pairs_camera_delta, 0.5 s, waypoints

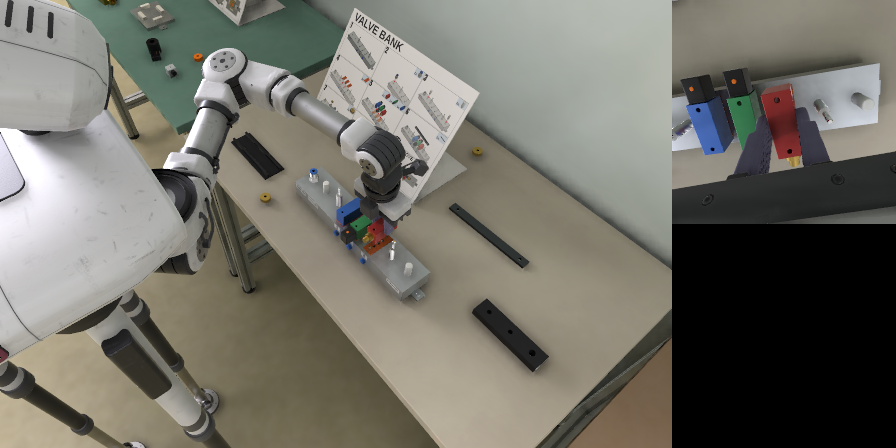R 98 -1 1030, 10 53 84, 66 60 -45, 25. Base. Camera 937, 0 -60 -80

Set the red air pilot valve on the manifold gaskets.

position x=-4 y=+14 z=+13 rotation rx=+0.1 ry=+1.7 rz=+2.2 grip=-25 | base forward=+0 left=+0 turn_left=+0.0
